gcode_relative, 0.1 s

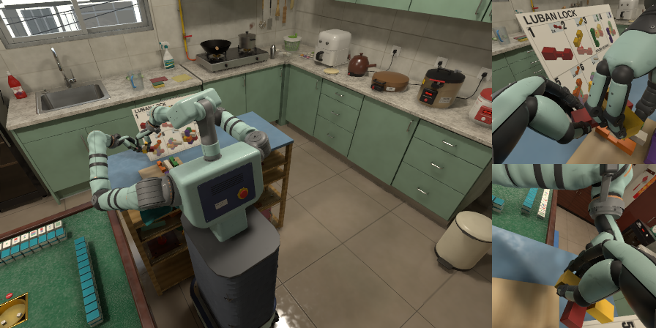R 511 148 168, -11 10 -99, 51 86 3, 15, tips 14 25 104, 19 53 105, 3 54 104. L 564 170 153, -33 -56 -76, -87 50 1, 16, tips 14 -24 104, 20 -51 105, 4 -52 105. Base. Camera -668 349 927, 65 -44 -62, -57 -82 -1

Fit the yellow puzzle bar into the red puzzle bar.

T1 G91 G1 X0.0 Y-0.2 Z-1.1 A0.0 B0.0 C0.0 S0.8
T2 G91 G1 X0.0 Y0.0 Z0.0 A0.0 B0.0 C0.0 S1.1
